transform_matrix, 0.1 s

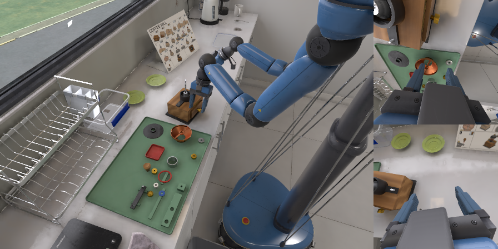R 621 -206 1002, 61 24 -75, 36 -93 0, 94. L 495 108 997, 2 27 -96, -99 -9 -5, 54. Base. Camera 91 845 1737, 37 -59 -71, -84 -54 1
right matrix: 0.704 0.357 0.615 0.621 0.268 -0.934 0.236 -0.206 0.658 -0.001 -0.753 1.002; gripper: 0.094
left matrix: 0.103 -0.995 0.018 0.495 -0.957 -0.094 0.274 0.108 -0.271 -0.045 -0.962 0.997; gripper: 0.054
base: 0.000 0.000 0.000

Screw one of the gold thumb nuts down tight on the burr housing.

right matrix: 0.703 0.357 0.615 0.621 0.268 -0.934 0.235 -0.206 0.658 0.000 -0.753 1.002
left matrix: 0.247 -0.969 -0.012 0.484 -0.938 -0.242 0.250 0.127 -0.245 -0.050 -0.968 0.990
